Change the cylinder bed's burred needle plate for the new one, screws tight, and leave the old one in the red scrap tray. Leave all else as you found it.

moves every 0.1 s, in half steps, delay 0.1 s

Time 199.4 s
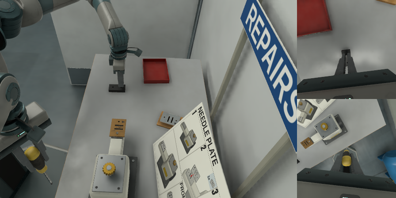C549 R435648329500600500433500425029e418597248 L478709462500600499500499400008e437624535

L498498499
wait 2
L498500499
L497502501
L497506501
L496506502
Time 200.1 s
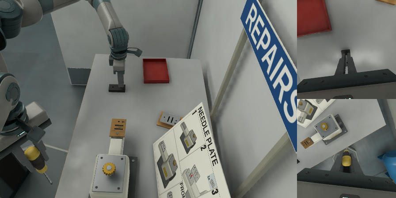C549 R435648329500600500433500425029e418597248 L478710462500600499500499400008e437624535

L497506501
L497506501
hold
L497502498
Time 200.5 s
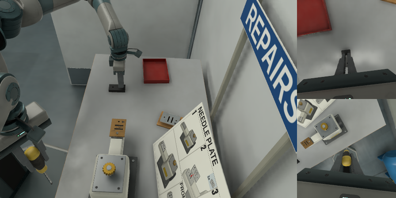C549 R435648329500600500433500425029e418597248 L478711462500600499500499400008e437624535

hold
L498500499
L498500499
L499502502
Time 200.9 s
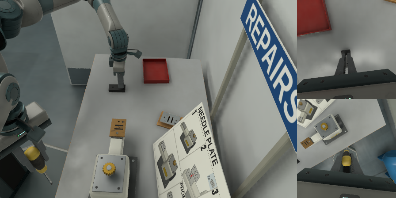C549 R435648329500600500433500425029e418597248 L478712462500600499500499400008e437625535

hold
L498502499
hold
L497502498
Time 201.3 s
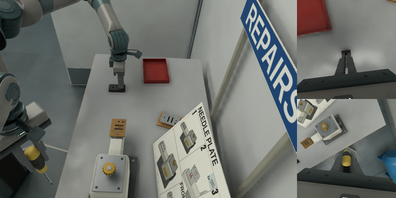C549 R435648329500600500433500425029e418597248 L478712462500600499500499400008e437625535

L498502499
L498502499
L498502499
L498502499
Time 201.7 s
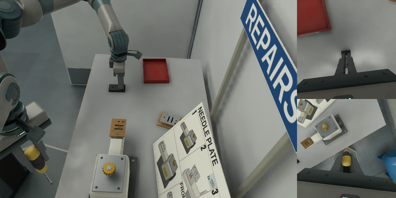C549 R435648329500600500433500425029e418597248 L478713462500600499500499400008e437625535

L500502500
hold
L498500499
L498502499
hold
L498498499
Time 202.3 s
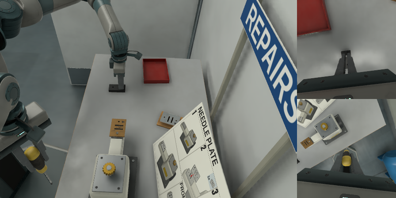C549 R434648329500600500433500425029e418597248 L478714462500600500500500400008e437625534

hold
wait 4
L498498499500500500512
hold
hold
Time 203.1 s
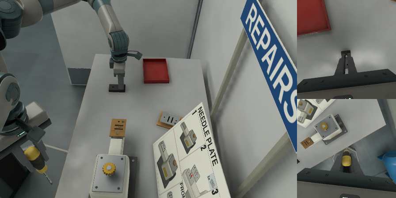C549 R435648329500600500433500425029e418597248 L478714462500600500500500400020e437625534

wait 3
L498492499
L497484498
L498468499501502498500
L497456498501502498503
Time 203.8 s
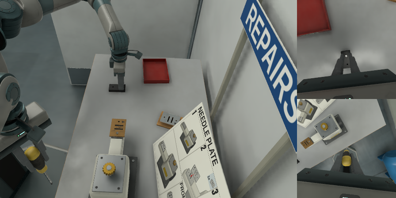C549 R435648329500600500433500425029e418597248 L478712462500600499500499400020e437625535

L496446492500506500500
L497444483500512500500
L498448474500522500500
L497456464500530500500
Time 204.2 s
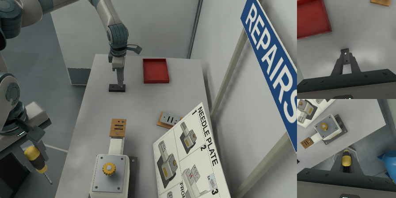C549 R434648329500600500433500425029e418597248 L478704461500600500495500400023e437623535

L499462458500534500500
L499466454502536501500
L499466451500536500500
L496464452500538500500
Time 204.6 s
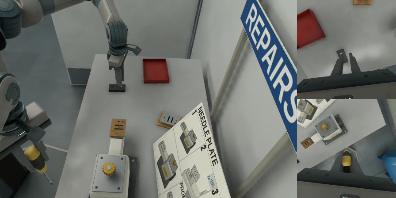C549 R435648329500600500433500425029e418597248 L478697454500600500475500403023e442624532

L495464453500538500500
L495464453500538500500
L498466453502536501500
L501466452500536500500
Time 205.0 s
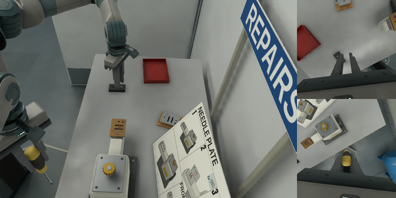C549 R434648329500600500433500425029e418597248 L477692446500600500454500411023e449624527

L501464452500536500500
L499464451500538500500e544492462
L499464451500538500500
L498468453500538500500
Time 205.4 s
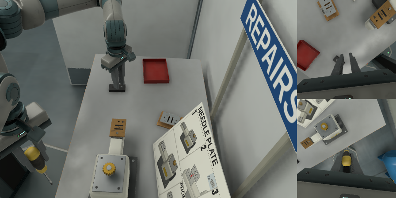C549 R435648329500600500433500425029e418597248 L478686437500600500435500424023e456624521

L501472448500536500500
L501478438500536500500
L501486426500536500500
L501492416500538500497
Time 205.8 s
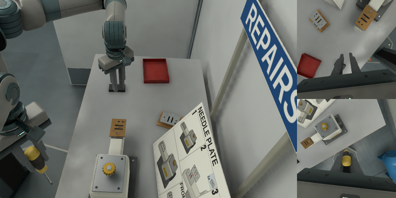C549 R434648329500600500433500425029e418597248 L478682428500600500420500440023e464624513

L499496411500538500497
L499496411500538500500
L499496411501538498500
L501498409501536498500
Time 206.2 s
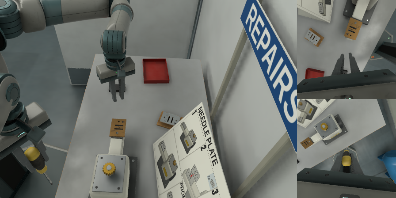C549 R435648329500600500433500425029e418597248 L478681413499600500409500459020e474625499

L500500406498536499500
L500504406498536499500
L499504408498538499500
L499504411500538500500
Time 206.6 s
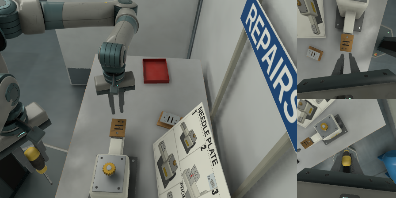C549 R434648329500600500433500425029e418597248 L479681397500600500402500480020e482627483

L501504419500534500500
L502506429500530500500
L501514448498522499500
L501522467498514499500
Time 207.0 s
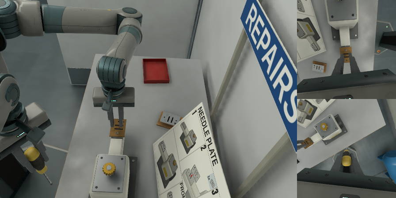C549 R434648329500600500433500425029e418597248 L479683383500600501400500500020e486628468

L499524483e501512488
L500518493e499506490
L499508497
hold
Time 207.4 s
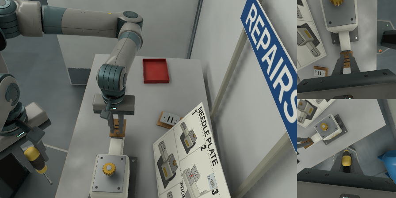C549 R434648329500600500433500425029e418597248 L480686380500600500400500504020e487629463

L497500501
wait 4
L498498503
hold
hold
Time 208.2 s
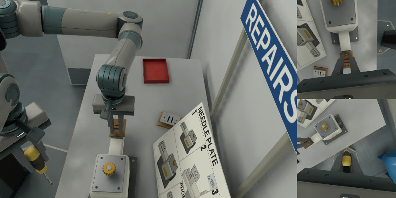C549 R434648329500600500433500425029e418597248 L479687380500600500400500504020e487630464

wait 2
L499500502
L498504503
L498508503
L498508503
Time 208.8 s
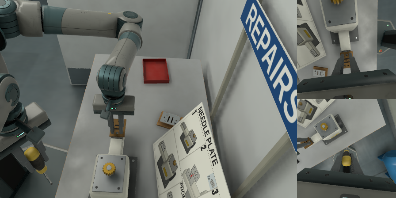C549 R434648329500600500433500425029e418597248 L479687380500600500400500504020e487630464

L499508502
L499506502
L499504502
L497502501
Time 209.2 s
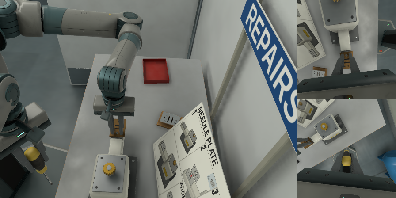C549 R434648329500600500433500425029e418597248 L479689380500600500400500504020e487631464

L497502501
L497502501
L497502501
L497502501
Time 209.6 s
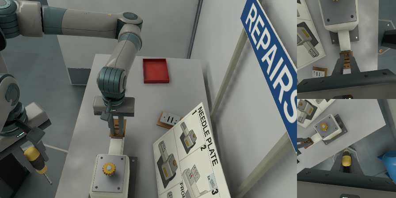C549 R434648329500600500433500425029e418597248 L479690381500600500400500504020e486631465

L497502501
L497502501
L497502501
hold
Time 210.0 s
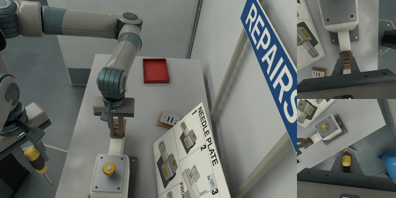C549 R434648329500600500433500425029e418597248 L479690381500600500400500504020e486632465

L500502500
hold
L497498501
L499498502
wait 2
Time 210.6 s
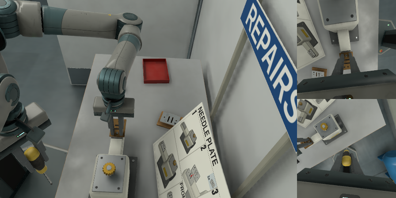C549 R434648329500600500433500425029e418597248 L479690381500600500400500504020e486632465

hold
hold
L498498499
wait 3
L498498499
L499498497
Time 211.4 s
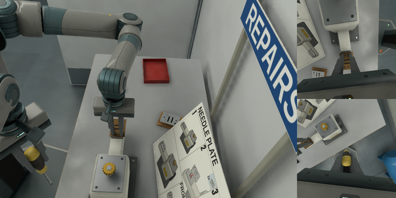C549 R434648329500600500433500425029e418597248 L479690380500600500400500504020e486632465

hold
L498498499
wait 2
L497498501500502500493
hold
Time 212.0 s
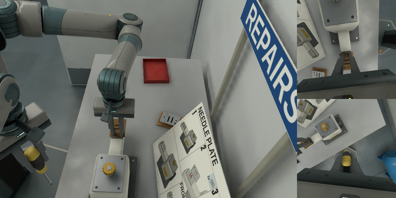C549 R434648329500600500433500425029e418597248 L479690380500600500400500504020e486632464

hold
hold
hold
L499498502500500500495
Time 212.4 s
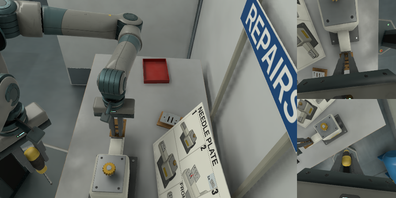C549 R434648329500600500433500425029e418597248 L479690380500600500400500505013e486632464

hold
L499498502500500500497
hold
hold
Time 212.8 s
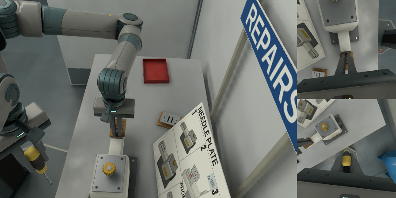C549 R434648329500600500433500425029e418597248 L479690380500600500400500505008e486632464

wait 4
L499498502501490498500
L499498502501474498500
L497498501500458500500
L497498501498452499500
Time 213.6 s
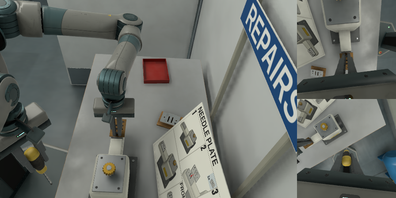C549 R434648329500600500433500425029e418597248 L479690380500600501400500499008e486632464

L497498501498448499500
L497498501500448500500
L497498501500448500500
L497498501500448500500
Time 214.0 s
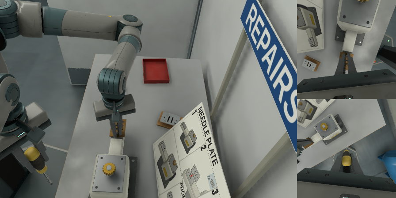C549 R434648329500600500433500425029e418597248 L480690380500600500406500466008e486633464

L497498501500450500500
L497498501500450500500
L497498501500448500500
L497498501500448500500
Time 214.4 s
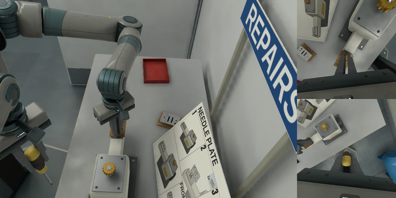C549 R434648329500600500433500425029e418597248 L480690380500600500418500442008e486635464

L497498501500448500500
L499498502500452500500
L497498501500466500500
hold
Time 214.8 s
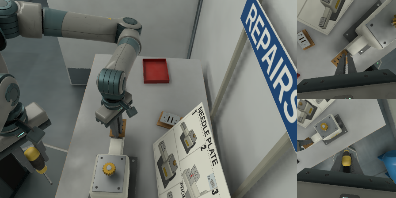C549 R434648329500600500433500425029e418597248 L480690380500600500442500418008e486636463

hold
hold
hold
L497498501499478502500
L497498501499438502500
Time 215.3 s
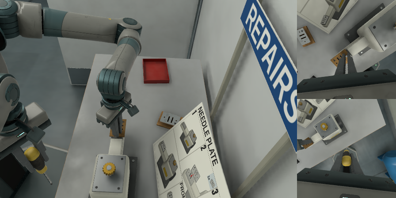C549 R434648329500600500433500425029e418597248 L480690380500600500446501416008e486636463

L497498501500402500500
L497498501500384500500
L499498502498378499500
L497498501498376499500
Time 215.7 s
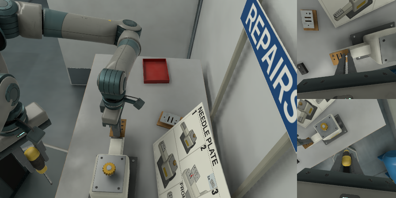C549 R434648329500600500433500425029e418597248 L480690380500600500490500401008e485639463

L497498501500376500500
L497498501500382500500
L498498499500416500500
hold
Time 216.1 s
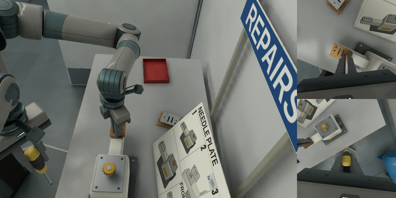C549 R434648329500600500433500425029e418597248 L480690380500600500552500414008e484642462

hold
hold
hold
L497496501500500500500e503490502
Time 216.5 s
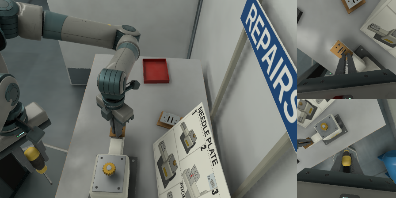C549 R434648329500600500433500425029e418597248 L480690380500600500573500432008e484643462

L497494501e505482503
hold
hold
hold
